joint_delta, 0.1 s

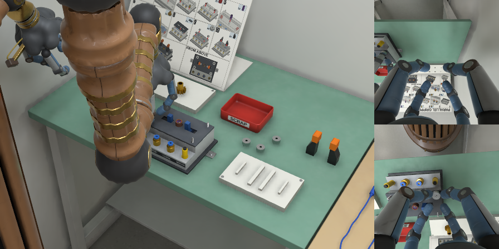R joints -34 7 -5 97 1 -103 -10, 475 74 104, 0 0 -100, 65 76 0, 33, tips 0 -27 179, 26 0 179, 0 26 179, -27 0 179. L joints 9 -37 3 144 3 -79 -48, 380 304 221, 46 6 -88, -72 61 -33, 50, tips 0 35 179, 35 0 179, 0 -35 179, -34 0 179. Torso joints 645. Base. Camera -348 -800 1102, 56 50 -66, 67 -74 0

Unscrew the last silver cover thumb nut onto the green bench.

R492496510503499504668500t500500500i500500500m500500500r500500500 L500500500500500500500499t500500499i500500500m500500500r500500500 B500500500
